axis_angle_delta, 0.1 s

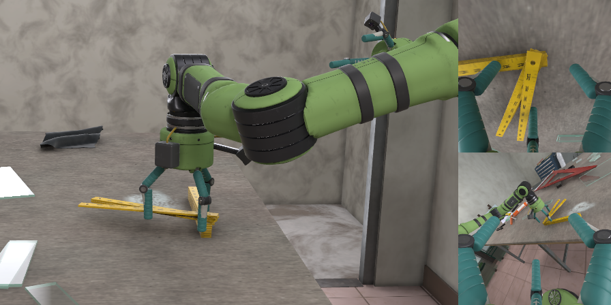R 442 -113 250, 27 96 -7, 96 -28 -8, 102. L 509 286 22, 0 -1 -100, -91 41 -1, 102. Camera -224 1176 381, 58 -79 -21, -80 -60 4

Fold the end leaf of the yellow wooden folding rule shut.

right position: 0.0 0.0 0.0
left position: 1.3 0.0 -0.2; rotation: 0.06 0.00 -1.00 12.0
